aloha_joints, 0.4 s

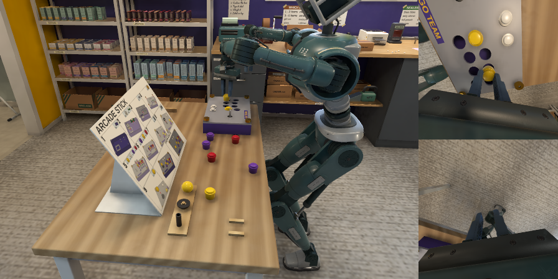R joints 113 95 -102 124 -85 100 82, 310 -409 123, 0 0 -100, -79 -61 0, 25. L joints 105 5 -102 88 -74 80 -35, 419 -54 105, 0 0 -100, 90 -43 0, 23. Torso joints 326. Base. Camera 378 1232 572, 8 -87 -49, -100 -10 0
[1.835, 0.083, -1.778, 1.540, -1.298, 1.402, -0.607, 0.21, 1.975, 1.658, -1.776, 2.169, -1.485, 1.753, 1.439, 0.22, 0.326, 0.000, 0.000, 0.000]

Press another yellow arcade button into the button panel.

[1.826, 0.080, -1.784, 1.536, -1.306, 1.395, -0.608, 0.00, 1.975, 1.658, -1.776, 2.169, -1.485, 1.753, 1.439, 0.22, 0.326, 0.000, 0.000, 0.000]
